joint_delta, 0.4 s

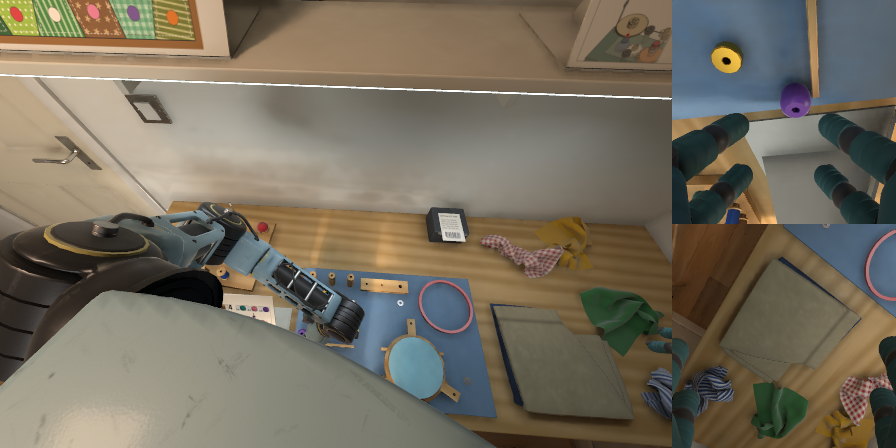R joints 84 94 -86 113 90 -88 -41, 378 -441 412, 0 0 -100, 50 87 1, 112, tips 19 -66 131, 19 66 131, -19 66 131, -19 -66 131. L joints 36 30 -104 103 37 -93 106, 197 163 100, -11 41 -91, -97 -26 -1, 41, tips 19 28 131, 19 -29 131, -19 -29 131, -19 28 131. Torso joints 933. Base. Head 29 57. Camera 113 32 840, 47 26 -84, 48 -88 0

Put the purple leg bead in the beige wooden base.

Ri500500500r500500500 L480514486491476527505499t500500500i500500500m500500500r500500501 B500500500 E500499
